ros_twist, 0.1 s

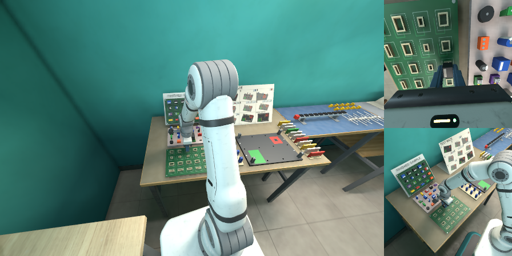R 506 7 844, 0 0 -100, 99 -17 0, 21. Camera 3 126 1470, 71 -21 -67, -29 -96 0

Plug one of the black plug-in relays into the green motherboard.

twist: {linear: {x: -0.009, y: -0.011, z: -0.027}, angular: {x: 0.00, y: 0.00, z: 0.00}}
gripper: {position: 0.000}
